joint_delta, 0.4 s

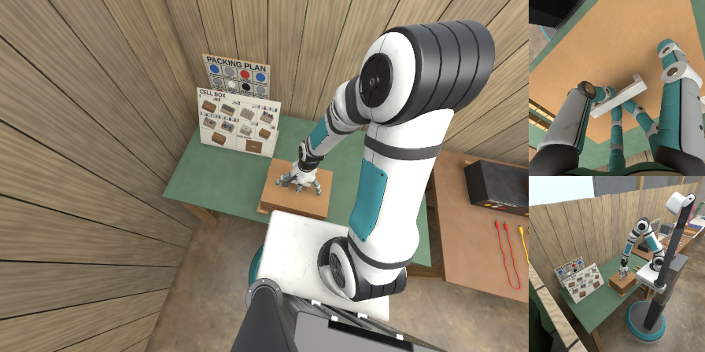R joints -23 28 138 2 15 23, 373 138 171, 0 1 -100, 100 -2 0, 19, tips 0 -19 146, 89 -29 145, 10 13 146, -10 13 146, -89 -29 145. Torso joints 861. Base. Camera 1 203 965, 41 10 -90, 24 -97 0

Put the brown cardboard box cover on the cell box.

R500500500500500500523t500489501i521493486m508510501r493509501l480494487 B500500500
